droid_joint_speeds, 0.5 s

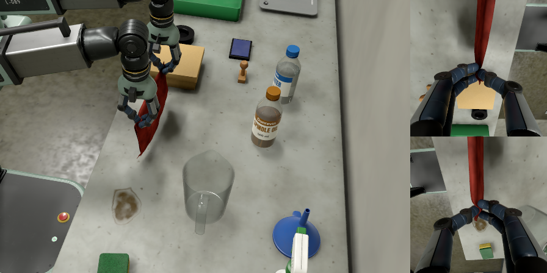R joints -10 104 139 0 -103 11, 588 -80 149, 1 -1 -100, 100 -2 1, 0, tips 0 -7 143, 12 6 145, -12 7 145. L joints -4 103 144 0 -103 3, 600 129 149, 1 0 -100, -100 3 -1, 0, tips 0 6 143, 12 -8 145, -12 -7 146. Torso joints 653. Camera 824 -842 991, -6 66 -75, 99 16 6

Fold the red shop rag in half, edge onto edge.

[0.00, 0.00, 0.001, 0.00, 0.00, 0.00, 1.00, 0.000, 0.000, 0.000, 0.000, 0.000, 0.000, 0.000, 0.000, 0.000, 0.00, 0.00, 0.001, 0.00, 0.00, 0.00, 1.00, 0.000, 0.000, 0.000, 0.000, 0.000, 0.000, 0.000, 0.000, 0.000, 0.000]
